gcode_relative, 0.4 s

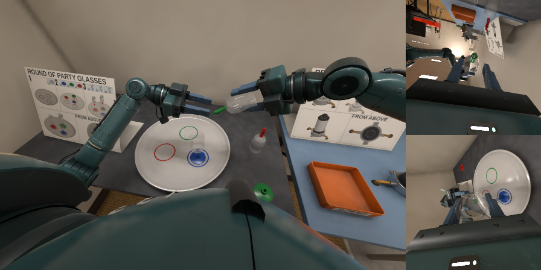R 454 -12 267, 27 80 -54, 5 -57 -82, 53. L 439 84 240, 9 -98 -18, 100 9 1, 44. Base. Camera 105 18 499, 64 15 -76, 23 -97 0

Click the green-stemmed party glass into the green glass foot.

T1 G91 G1 X-8.5 Y-6.3 Z-0.8 A-2.0 B-2.1 C3.0 S44.9
T2 G91 G1 X-6.5 Y34.0 Z3.6 A5.2 B-9.7 C-5.7 S44.5
